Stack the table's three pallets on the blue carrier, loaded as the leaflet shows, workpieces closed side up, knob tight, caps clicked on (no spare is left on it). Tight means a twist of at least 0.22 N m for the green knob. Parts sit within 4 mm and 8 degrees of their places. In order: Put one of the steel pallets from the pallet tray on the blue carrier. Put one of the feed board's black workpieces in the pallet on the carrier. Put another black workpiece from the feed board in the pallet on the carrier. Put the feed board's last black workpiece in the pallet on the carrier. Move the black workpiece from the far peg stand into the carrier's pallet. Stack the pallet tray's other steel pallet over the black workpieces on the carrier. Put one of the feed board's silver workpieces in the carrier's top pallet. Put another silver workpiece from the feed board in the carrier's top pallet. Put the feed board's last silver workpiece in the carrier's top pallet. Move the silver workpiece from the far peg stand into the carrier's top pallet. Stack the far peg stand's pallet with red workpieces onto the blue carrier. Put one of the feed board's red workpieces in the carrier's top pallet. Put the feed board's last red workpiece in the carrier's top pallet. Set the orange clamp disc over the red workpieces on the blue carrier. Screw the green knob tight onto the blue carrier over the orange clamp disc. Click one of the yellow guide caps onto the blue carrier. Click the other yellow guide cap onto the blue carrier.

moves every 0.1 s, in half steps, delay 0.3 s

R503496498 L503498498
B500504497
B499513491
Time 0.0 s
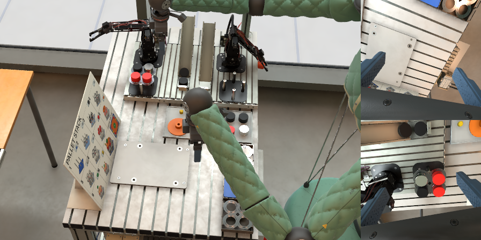C551 R482841629500600500503500400110e585834685 L513833497500600500503500400110e584819400

B498525482
B497537474
L504496492 B496547467
B496553463
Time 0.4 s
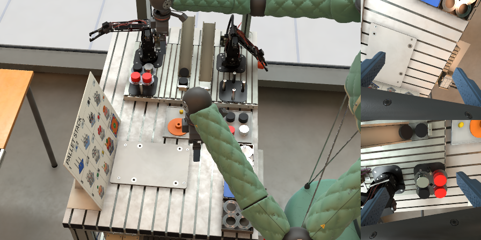C551 R485841630501600500501500400110e589834683 L512834497500600500501500400110e581819397

B496557460
B497557460
B497554462
B497547467
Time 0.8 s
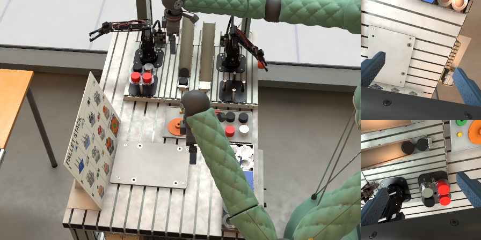C551 R496840629500600500492500400110e602834674 L511833494500600500491500400110e572819390

B497538474
B497526482
B498513491
hold
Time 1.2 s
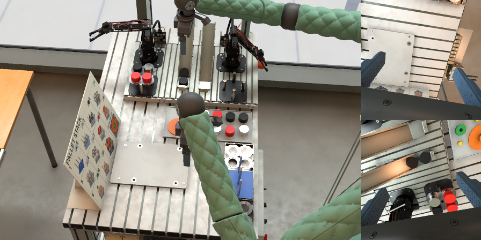C551 R508840628501600500480500402110e621834660 L507834492500600500480500402110e554819382

hold
hold
hold
hold
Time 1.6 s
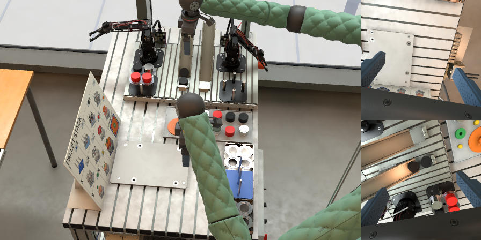C551 R510840628500600500479500402110e624834658 L508833492500600500479500402110e552819381

hold
hold
hold
hold
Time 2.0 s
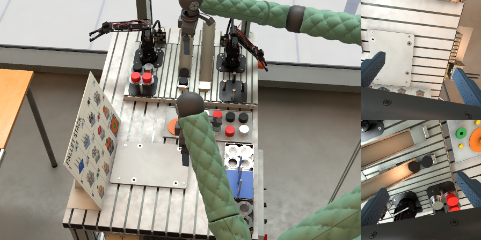C551 R510841628500600500479500402110e624834658 L508833492500600500479500402110e552819381

L501498482e501482484
L498496458e505456458
L494494424e517426424
L494496398e530414405
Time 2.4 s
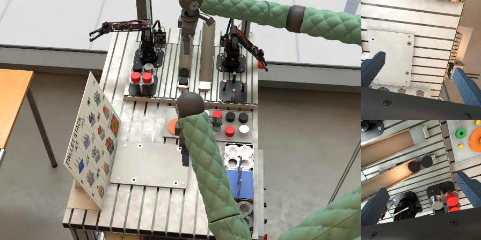C551 R510841628501600500479500402110e624834658 L508834491500600500479500402110e553818379

L493496384e543438408
L490496383e550470421
L490498386e553484428
L491498388
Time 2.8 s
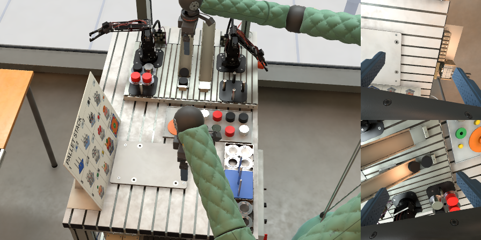C551 R510840628500600500479500402110e624834658 L506833475500600500479500402110e557805365

L491498385
L491498385
L490496386
L491496385
